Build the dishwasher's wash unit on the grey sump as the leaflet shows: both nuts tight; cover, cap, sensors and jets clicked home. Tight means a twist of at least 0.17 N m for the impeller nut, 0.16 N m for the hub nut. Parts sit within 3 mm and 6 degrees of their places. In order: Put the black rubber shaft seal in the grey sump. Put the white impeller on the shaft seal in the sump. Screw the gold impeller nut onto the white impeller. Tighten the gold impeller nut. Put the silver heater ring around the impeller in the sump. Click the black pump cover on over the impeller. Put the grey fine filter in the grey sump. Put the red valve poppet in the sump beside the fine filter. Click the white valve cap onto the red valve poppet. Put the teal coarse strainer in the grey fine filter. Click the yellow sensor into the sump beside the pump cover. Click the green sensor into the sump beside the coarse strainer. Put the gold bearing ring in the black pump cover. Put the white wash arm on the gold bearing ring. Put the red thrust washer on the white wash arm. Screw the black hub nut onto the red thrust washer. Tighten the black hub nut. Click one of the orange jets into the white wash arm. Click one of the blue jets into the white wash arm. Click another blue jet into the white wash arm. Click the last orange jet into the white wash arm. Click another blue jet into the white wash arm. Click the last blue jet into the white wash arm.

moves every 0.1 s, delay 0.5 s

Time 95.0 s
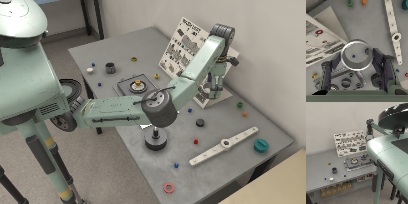C544 R559665447501600500507499400083e504631381

R451500522500497501500
R452500523500497501500
R451500523500496501500
R451500523500496501500
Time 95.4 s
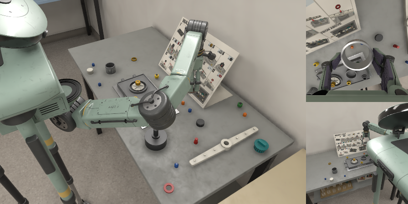C544 R538665457501600500512500401083e503629377

R451500523501497501500
R451500523501497501500e503496520
R452502522500497501500
R455509521500497501500
